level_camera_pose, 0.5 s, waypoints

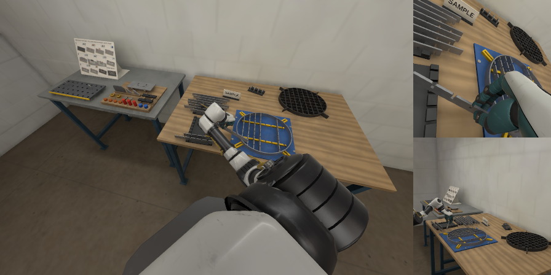R 103 616 561, 2 100 1, 69 -2 73, 0, tips 15 40 124, 24 53 126, 6 54 125, -10 42 56, -22 41 51. Base. Head -38 52. Camera 698, 0 79 61, 100 0 0
R526654390502600501569498573000t500500500i500500500m500500500r500500500l500500500 B500500500 E500500

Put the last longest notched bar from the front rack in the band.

R563654391504600500598496522000t502513495i498493497m499494497l501499501
